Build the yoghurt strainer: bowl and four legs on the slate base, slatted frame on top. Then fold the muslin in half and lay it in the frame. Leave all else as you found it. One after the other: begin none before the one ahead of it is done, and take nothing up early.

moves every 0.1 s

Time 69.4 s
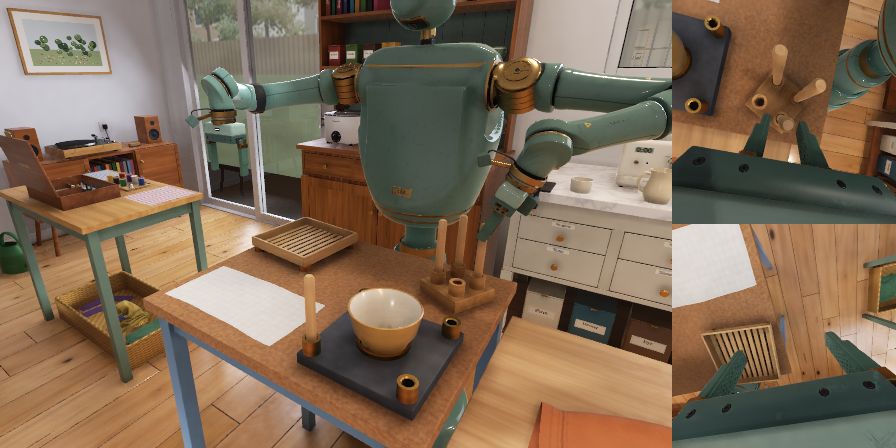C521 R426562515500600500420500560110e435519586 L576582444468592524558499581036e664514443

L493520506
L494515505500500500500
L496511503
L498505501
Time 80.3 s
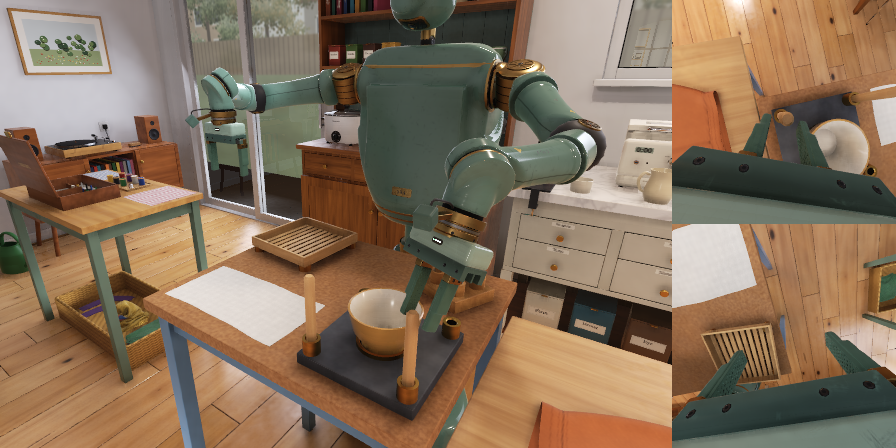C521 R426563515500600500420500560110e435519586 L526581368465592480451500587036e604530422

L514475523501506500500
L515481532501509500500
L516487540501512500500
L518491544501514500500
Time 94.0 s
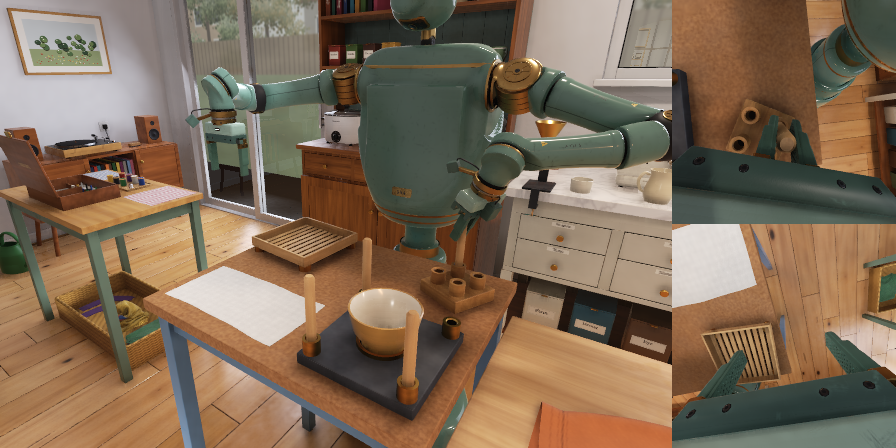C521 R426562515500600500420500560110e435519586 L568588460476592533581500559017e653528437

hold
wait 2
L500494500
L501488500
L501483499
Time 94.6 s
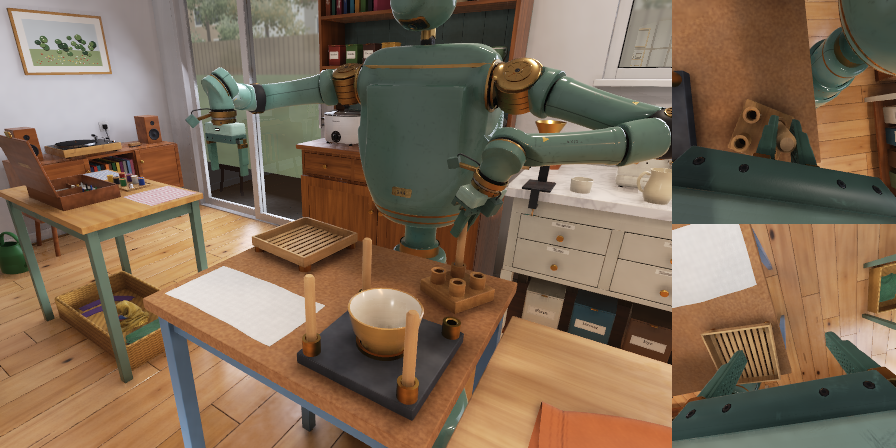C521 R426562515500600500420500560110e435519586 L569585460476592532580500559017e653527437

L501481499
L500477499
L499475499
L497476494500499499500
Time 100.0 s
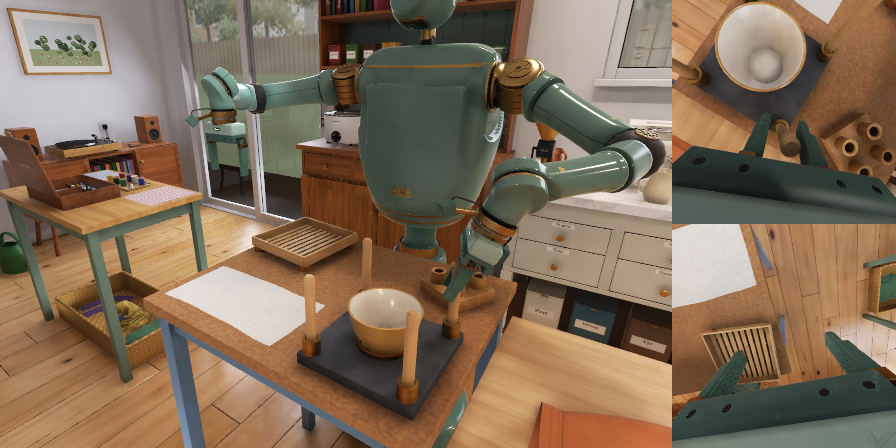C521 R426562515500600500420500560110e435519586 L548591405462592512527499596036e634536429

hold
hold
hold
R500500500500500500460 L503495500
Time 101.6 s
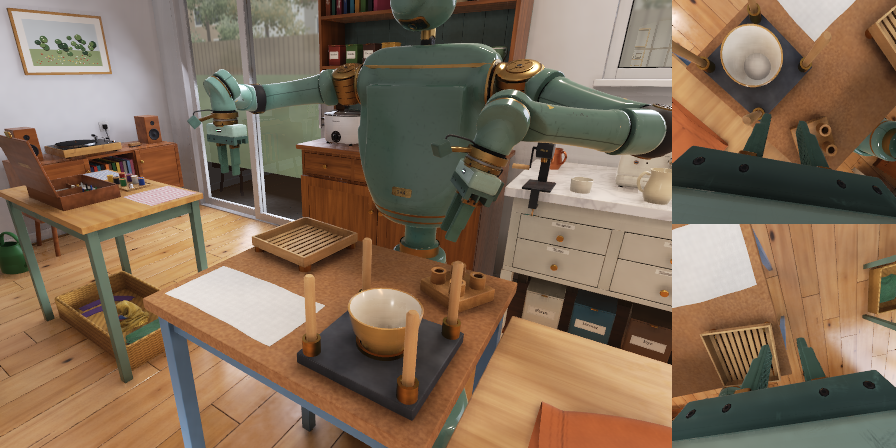C521 R427563515499600499420500560036e435519587 L549569418467594504508499600036e638525427

R507510503497501502500 L482492540501486494500
R509512504497501502500 L481494540500487494500
R510514504497501502500 L479497539500487495500
R511516505497501503500 L477501539501486495500
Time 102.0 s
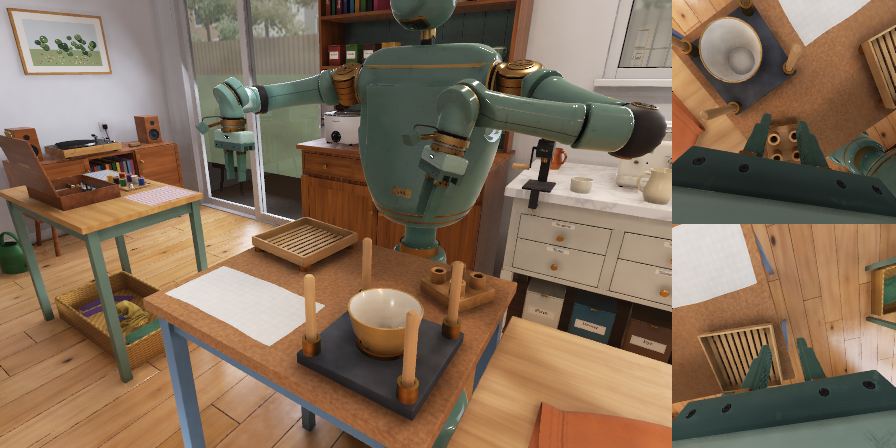C521 R431569517497600495421500562036e436520591 L540566437476597497486499599036e624523423

R512518505496501503500 L475503539502486495500
R513519505495501503500 L474506538502487495500
R514519504495502503500 L473508536503487496500
R514518505496502503500 L472511534503488496500
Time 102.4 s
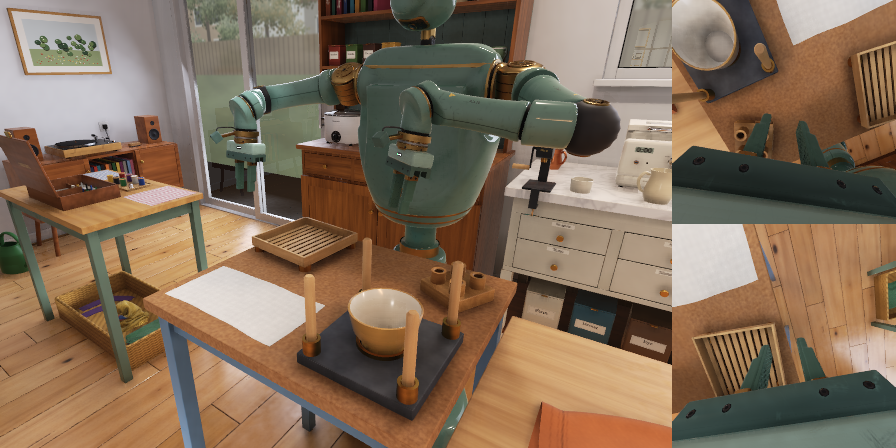C521 R435576518492599490422500563036e438521596 L531568451483598495469499595036e603522421

R515519505496502503500 L471513533503488496500
R514520505496501503500 L470514532502489497500
R515520505495501503500 L469514532502489497500
R514518506495501504500 L470513532502489497500
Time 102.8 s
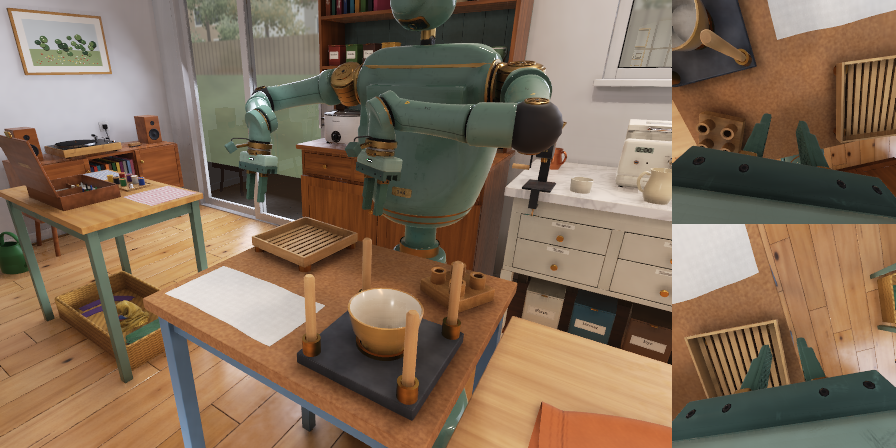C521 R442586520486598484424500565036e440521600 L517575466490599496452498587036e581521425

R513517507496502504500 L471513533503488497500
R512518507496502503500 L472513533503488497500e459507523
R512521507495502503500 L472514534503489497500e461509526
R513521507495501503500 L474518532502489497500e466511527
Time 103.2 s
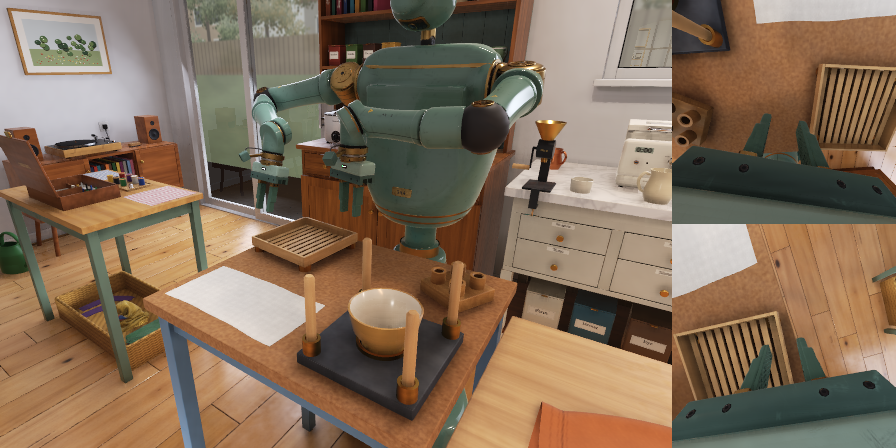C521 R446592523482596479426500567036e441523603 L506580478495600498439499579036e563523435

R513520507496500503500 L478522530502489497500
R512520507497500502500 L483529526502491498500
R510520508 L487535523502494500500
R508519508499500501500 L490536519502496501500
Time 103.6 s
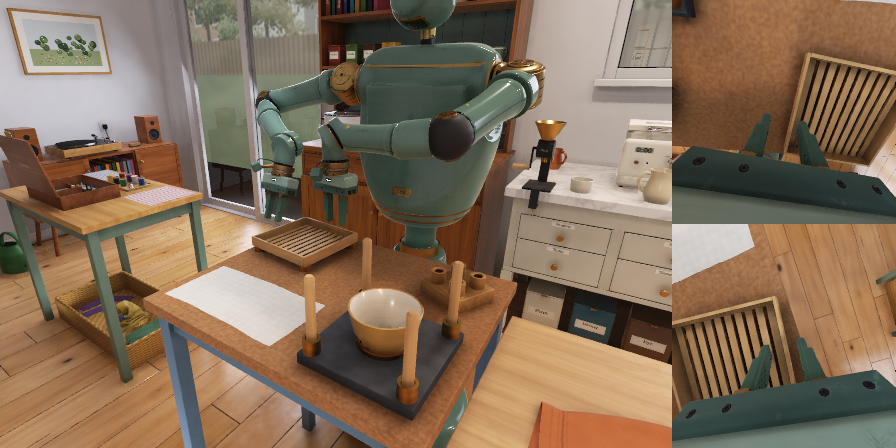C521 R451601526478594474426501567036e442525604 L497590490500600500428501570036e553530446

R507517508499500502500 L493534516501497500500
R506515506498500502500 L496531510501498500500
R506513505 L498528505
R505511504 L501524500
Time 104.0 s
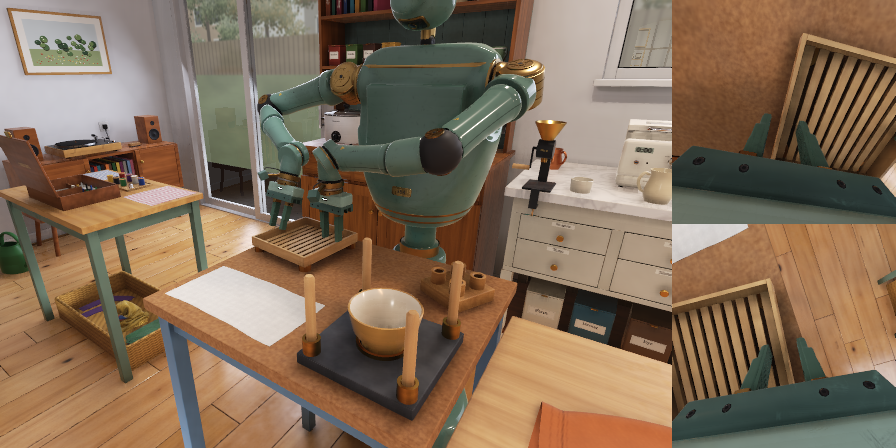C521 R454609529476593472426501567036e444528605 L495606496501600501426500567036e552539452

R505509503 L502520498500500501500
R504508504499500500500 L501516498
R503506503499500501500 L501511500
R501503502 L501506500
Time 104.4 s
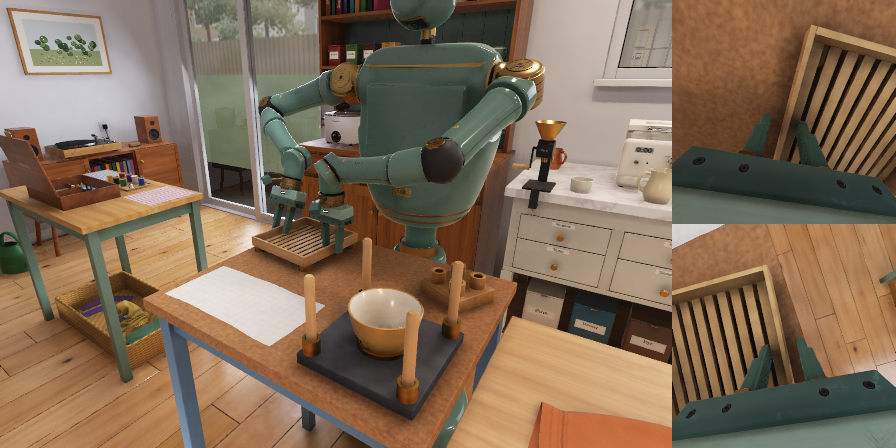C521 R456613530476593472426501567036e444529605 L495612496500600501426500567036e553543454

hold
hold
hold
R500500500500500500464 L500499501500500500464
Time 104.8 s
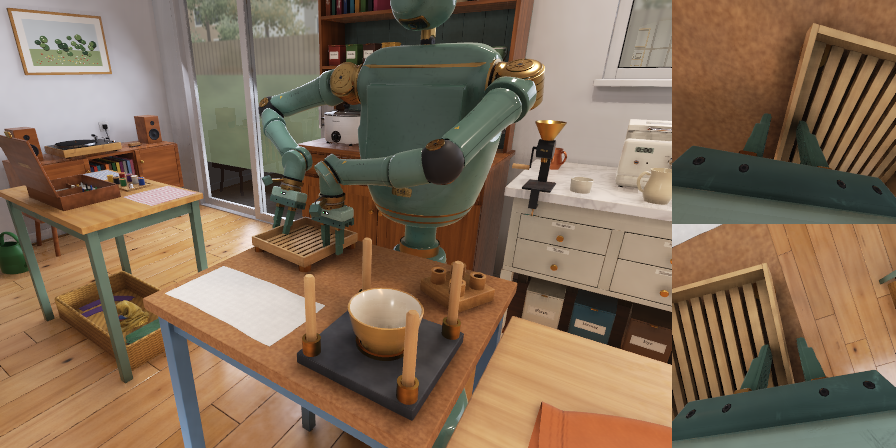C521 R456613530475593472426501567035e444530605 L495613496500600501426499567036e553543454

hold
hold
hold
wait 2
R499497499 L501497499
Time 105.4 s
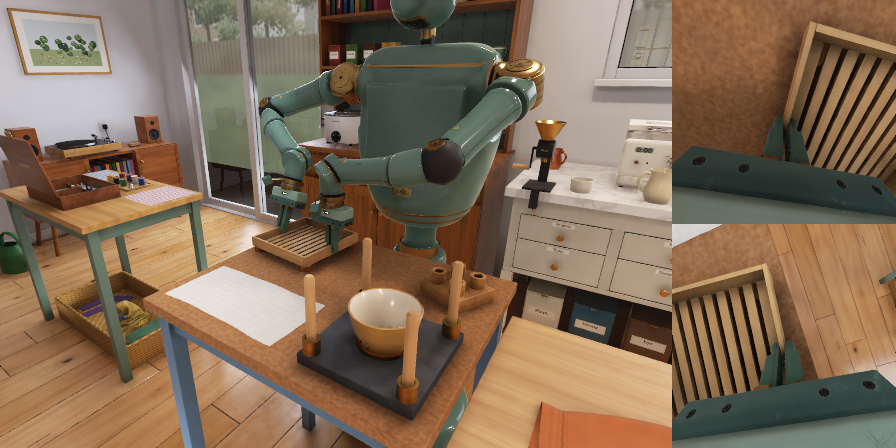C521 R456613530475593472426501567006e444530605 L495613496500600501426499567006e553543454

R499494498 L501494498
R498490498 L500490497
R498487499 L500488497
R498484497 L500486496
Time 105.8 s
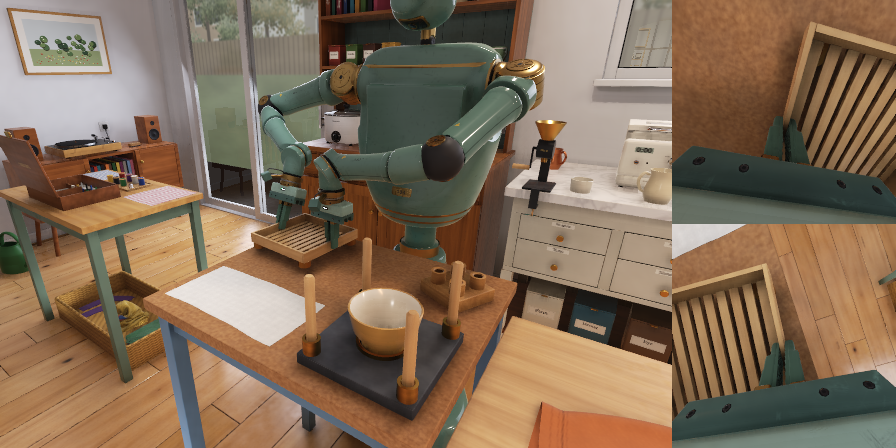C521 R456609529475593472426501567006e444528605 L495609495500600501426499567006e553541453

R498483495 L500486494
R497482491 L500485490
R498482488 L500484487e503493491
R497482484 L500483484
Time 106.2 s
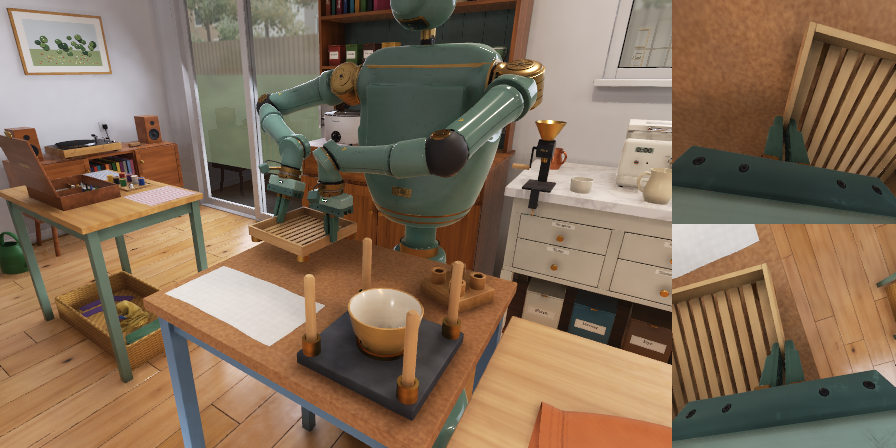C521 R455602525475593472426500567006e443527604 L494603491499600501425499567006e554538449

R496482480 L500482481499499499500
R496481478499499500500 L499481479
R496479477 L499480478
R496479475 L498479478500500500500
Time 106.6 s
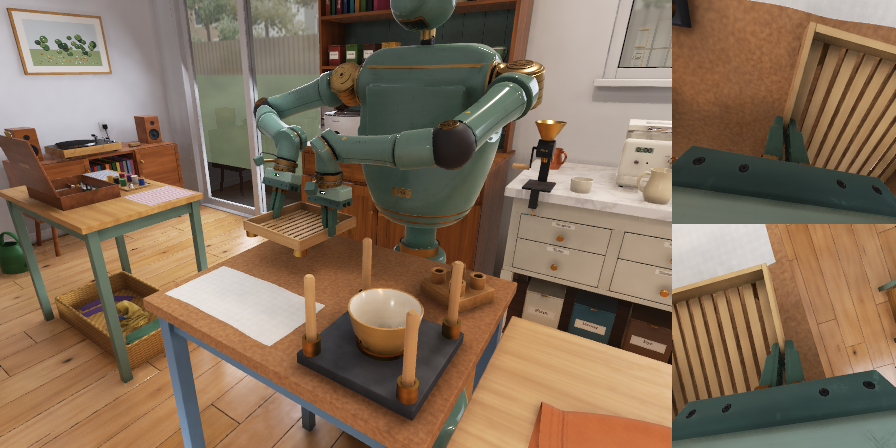C521 R454596517476593472425501566006e441530598 L493596484500600501425499566006e555533445

R496478473 L498478477500499500500
R495478473499499500500 L497478476
R496478472 L497478476
R497479472 L498478475
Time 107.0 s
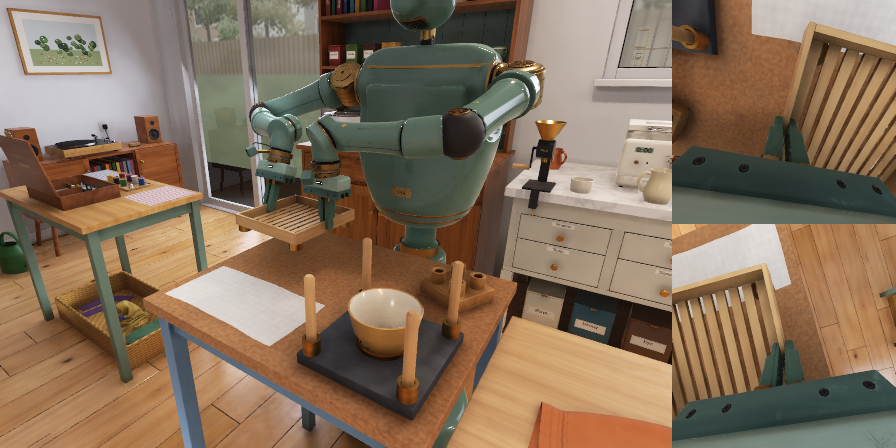C521 R452586505477593472424501565006e439533589 L492586472500600500424499565006e557527441

R499479471499500501500 L500478475501500500500
R500480471e496501469 L501480474
R501482472499500501500 L501482474501499500500
R501482471 L502483473
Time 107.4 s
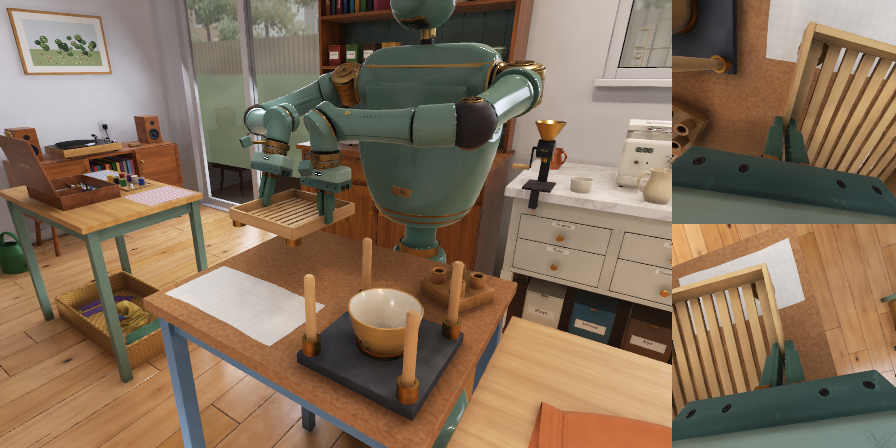C521 R451578493477593472424501565006e437534576 L492579461499600500423499564006e561521437

R501482470499499500500 L504483473
R502482470 L504484472501499499500
R503483471 L505486473
R504485470499499501500 L505486473500499500500
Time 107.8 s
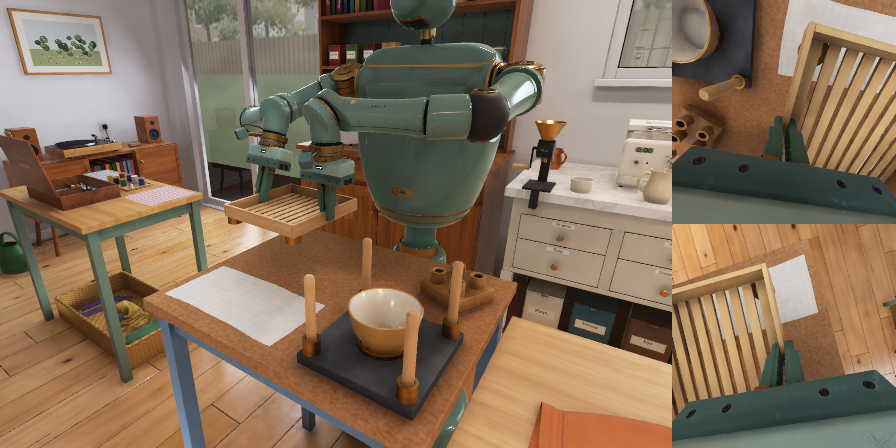C521 R452572480477593472423500563006e437534563 L493572449499600501422499563006e565518433

R504486469 L506486473
R505488469 L506487472
R506488469499500500500 L507488472500499499500e508496495
R508488470 L508488473e508497495
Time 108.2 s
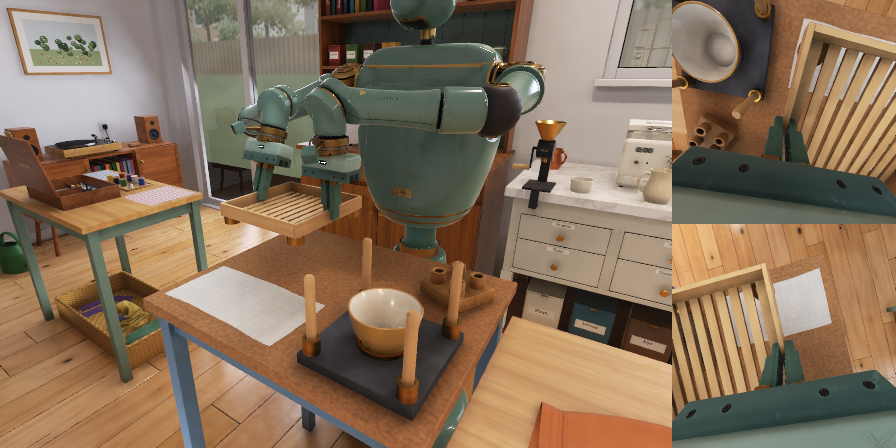C521 R454568469478593471422500562006e439532549 L495568438500600501421499561006e568515430

R511487471499499500500 L509487473
R513489473 L512489474500499500500
R515491474 L514492475
R516494474 L516494475
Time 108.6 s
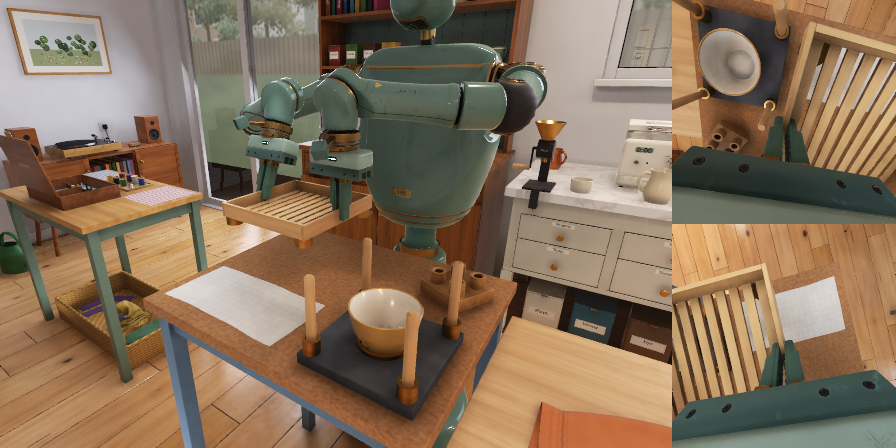C521 R458563457478593471421500562006e443530537 L500564427500600501420499561006e573513428

R517496475499499500500 L518494475
R519497477 L521496476
R521498478 L523498477500499500500
R522499478 L524500478
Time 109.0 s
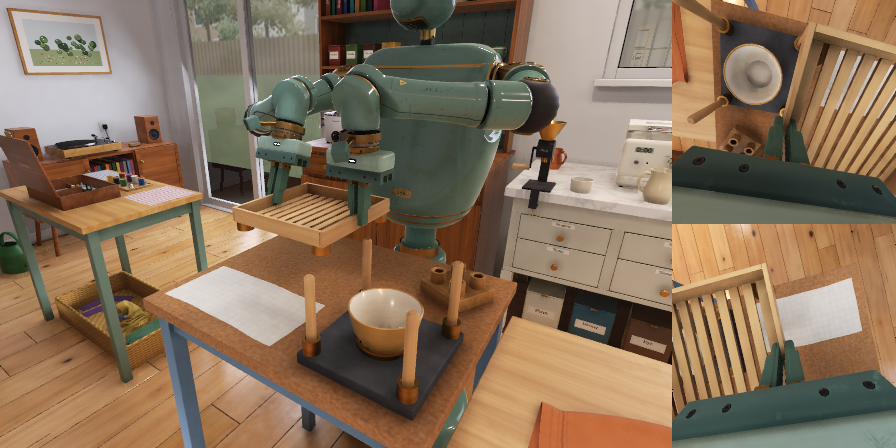C521 R467562445478593470421501561006e449529526 L509563415499600501420499560006e581513424

R522500477499499501500e520503477 L524501477
R522500476 L523500477
R523499476 L523500477
R524499477 L524500478
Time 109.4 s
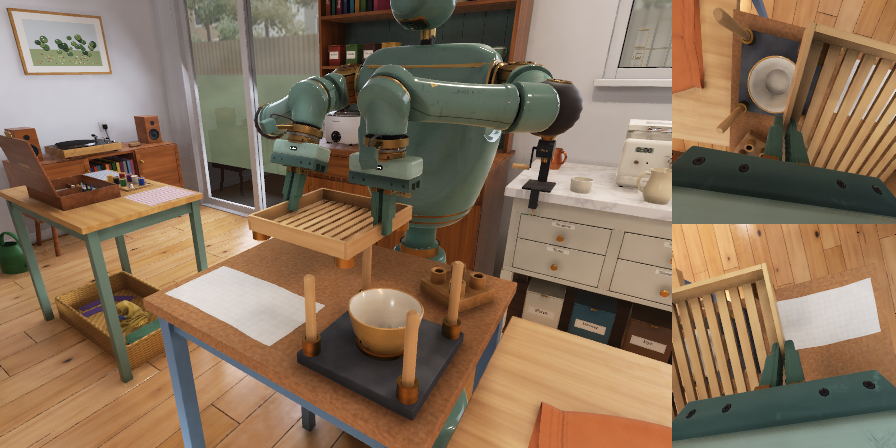C521 R475563436478593470420500560006e458529516 L517563406499600501420499560006e589514422

R524498477 L524501477
R523498477499499500500 L523499478500499499500
R522499477 L523498478
R522499479 L522499480
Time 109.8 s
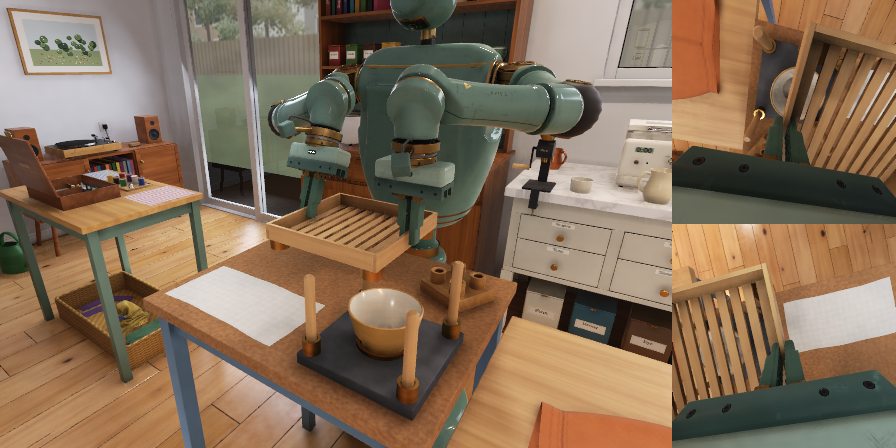C521 R485563426478593470420500560006e468527507 L527563396500600501419499559006e596514420

R521499481 L521500481
R519499482 L519500481500499500500
R516500483 L517500482
R514499484499499500500 L516500484
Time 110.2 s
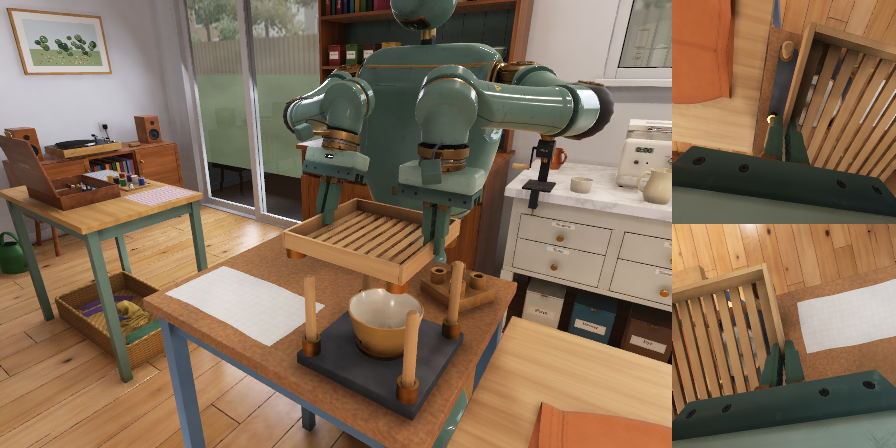C521 R492563418478593470420500560006e478524500 L535563388499600501419499559006e600514420

R512499485 L514500487
R510502489 L511502490
R508506493 L508506494
R504508497 L504509498
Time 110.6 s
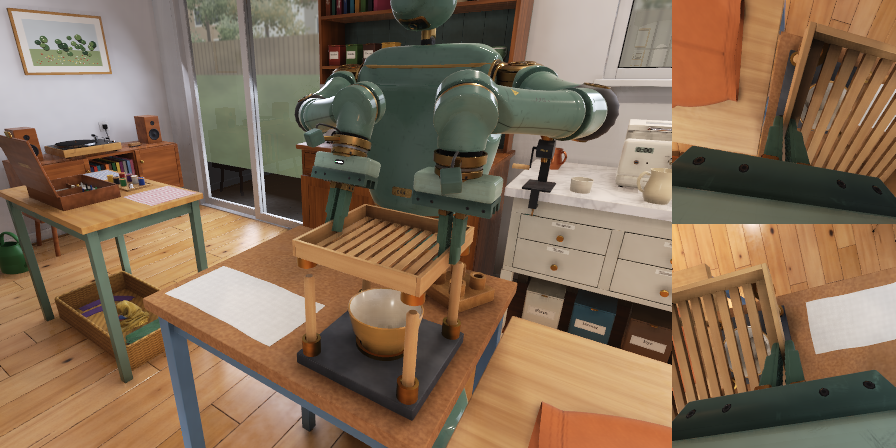C521 R497565412478593470419500559006e486523497 L540566383499600501419499558006e602515420

R501508499 L501509501
R500506499 L500508502
R500504500 L500506502500500499500
R500502500
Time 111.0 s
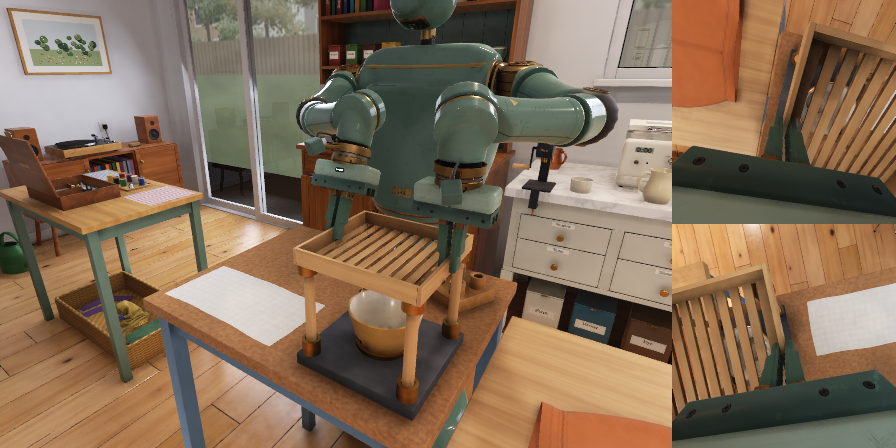C521 R497568412478593470419500559006e487524497 L540569383499600501418499558006e603517420

hold
hold
hold
R501499502 L500500502
R501499503 L500501503
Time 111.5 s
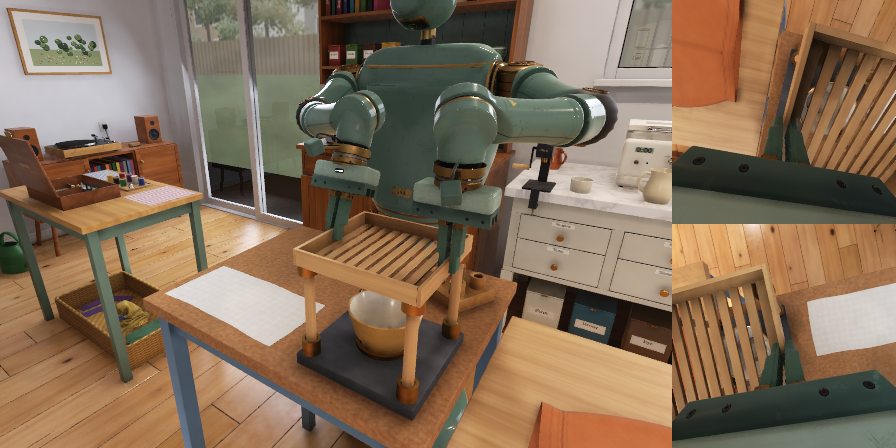C521 R497568412478593470419500559006e486524497 L539569383500600501419499558006e603517420

R501500504499501500500 L501501504
R502500503 L501501504500501499500
hold
hold
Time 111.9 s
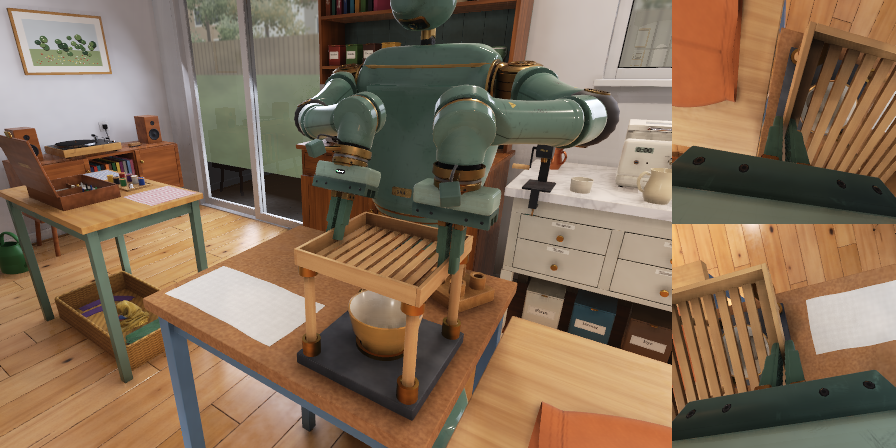C521 R497569413478593470419500559006e485525497 L540570384500600501419499558006e603518420

hold
R500499501 L500500501
R500501501 L500501501
R500502501 L500502501
R500502500 L500503502
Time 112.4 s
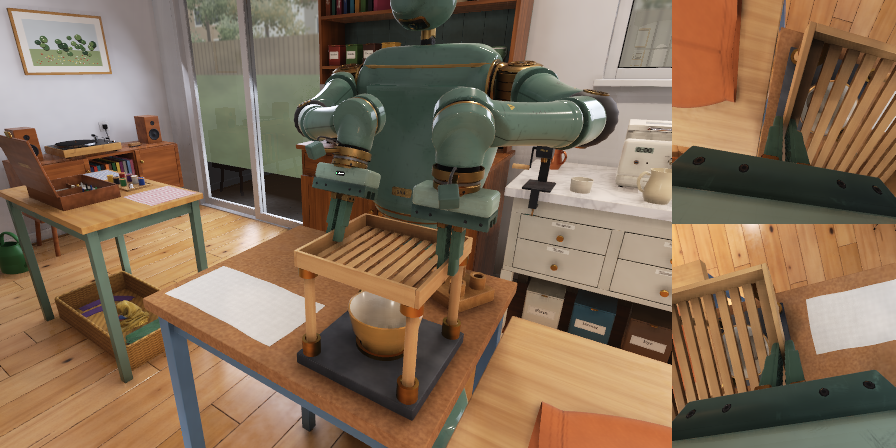C521 R497570414478593470420501559006e485526498 L539570384500600501419499559006e603518420

R500502500 L500503502
R500502500 L500503501
R500503501 L500503501
R500503501 L500503501
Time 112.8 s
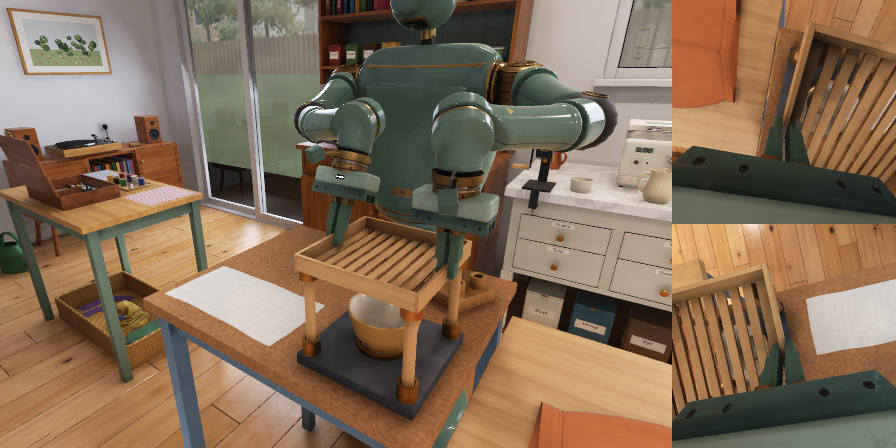C521 R497571414478593470420501559006e485527498 L539572384500600501419499559006e603519420

R500504501 L500503501
R500504500 L501503500
R500503500 L501503500
R500502500 L501503500
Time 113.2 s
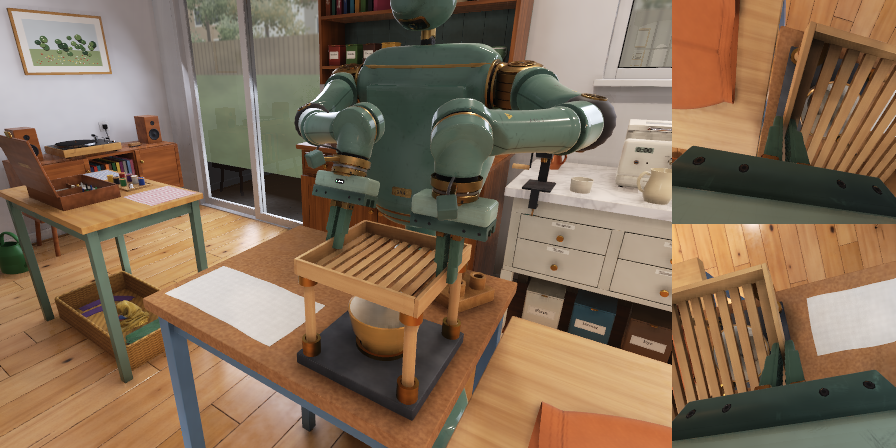C521 R497573414478593470420501559006e485528498 L539574384500600501419499559006e603520420

R500502501 L501502500
R500501501 L501502501
L501501501
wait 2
R500501500 L501502500
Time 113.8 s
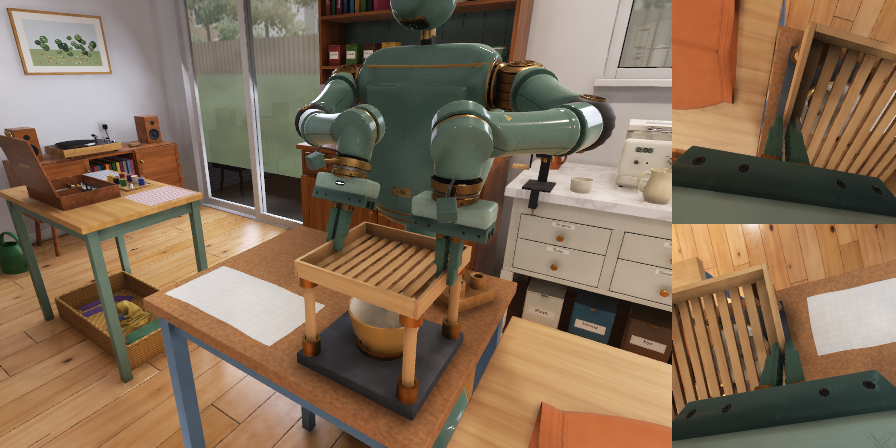C521 R497574414479593470420501560006e485528498 L539574384500600501419499559006e603520420

R500502500 L502503500
L501504500
R500503500 L501505500
R500504500
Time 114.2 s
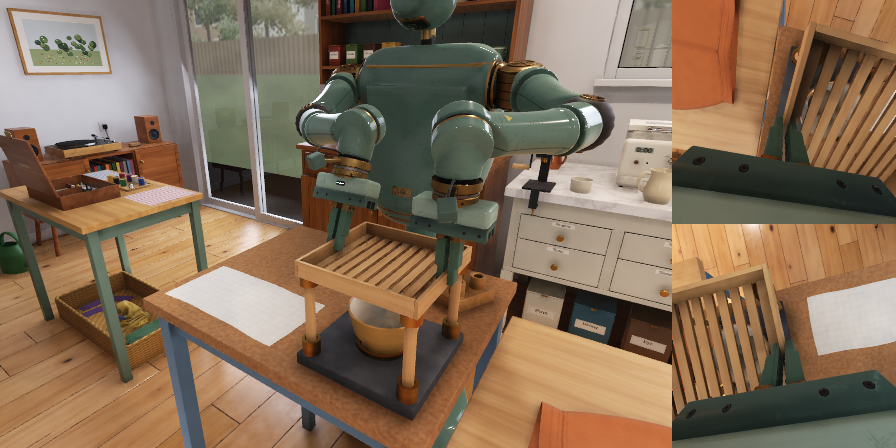C521 R497574414478593470420501560006e486528498 L540574384500600501419499559006e602520420

R500505500 L501506501
R500505499
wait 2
R500503499 L500505500
R500501499 L499503500
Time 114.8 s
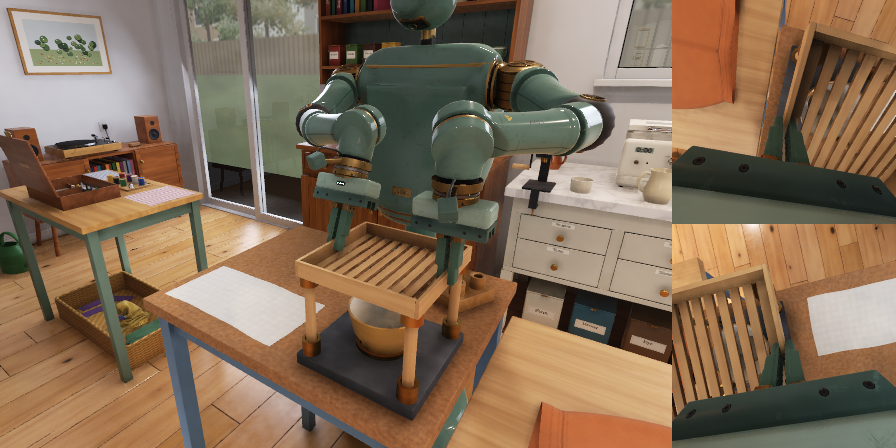C521 R497574414478593469420501559006e486528498 L540574384500600501419500559006e603520420

R500500499 L499502500
R500499500 L500501501
L500500502500500500500
hold
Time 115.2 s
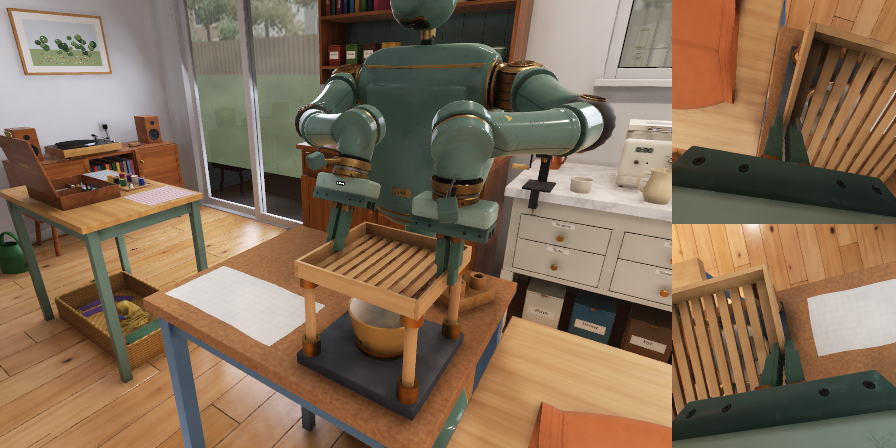C521 R497574413478593469420501559006e485528498 L540574384500600501419500559006e603520420

hold
R500499500500500500530 L500501501500500500528
hold
hold
